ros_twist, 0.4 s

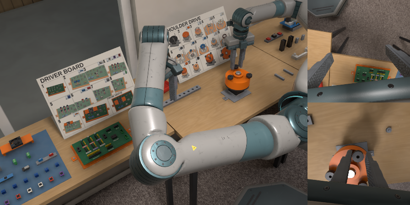R 487 -273 135, 1 0 -100, -56 -83 0, 33. L 447 364 358, 0 0 -100, 0 100 0, 128. Base. Camera -48 922 1046, 51 -55 -66, -77 -63 -8

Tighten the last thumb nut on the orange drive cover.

right_twist: {linear: {x: 0.001, y: 0.000, z: 0.001}, angular: {x: -0.01, y: 0.00, z: 2.06}}
right_gripper: {position: 0.033}
left_twist: {linear: {x: 0.000, y: 0.000, z: 0.000}, angular: {x: 0.00, y: 0.00, z: 0.00}}
left_gripper: {position: 0.128}
cmd_vel: {linear: {x: 0.000, y: 0.000}, angular: {z: 0.000}}
